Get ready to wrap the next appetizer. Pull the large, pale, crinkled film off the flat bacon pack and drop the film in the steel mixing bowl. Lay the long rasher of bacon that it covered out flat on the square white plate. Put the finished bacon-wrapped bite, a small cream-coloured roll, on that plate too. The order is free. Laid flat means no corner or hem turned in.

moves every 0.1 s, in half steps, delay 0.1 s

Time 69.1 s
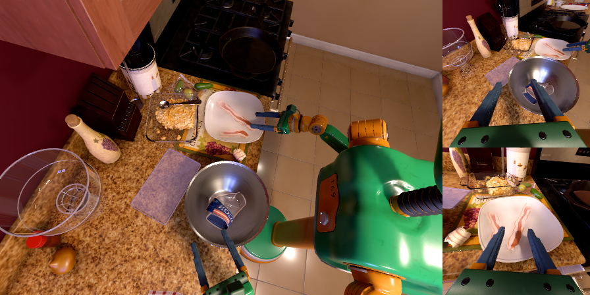C566 R548673357421550535540500592050e636650307 L505634250469558575592500538064e559606170

R483490470499464496500
R482490468500464494500
R482490468502464494500
R482490468501464496500
R484490467499464496500e497474563
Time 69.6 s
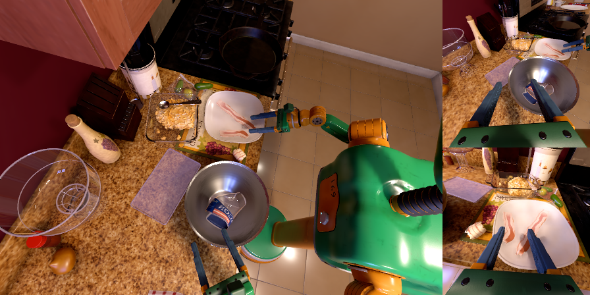C566 R543671350417555511512498599050e639646322 L505634251469558575592500538064e559606170

R486492467499466496504e492474560
R487494465501466496500
R487496463501466496506
R489498458500464494500
R488500453500464494506
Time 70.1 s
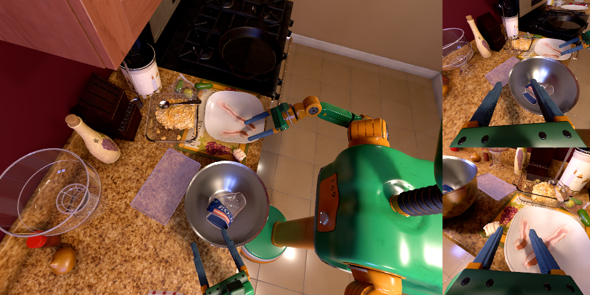C566 R539670340420559485480497598058e636641337 L505634251469558575592500538064e560606170

R489504451500464494500
R491506450499466496506
R493508450501466496500
R496506453501468496500
R500504471499478498500
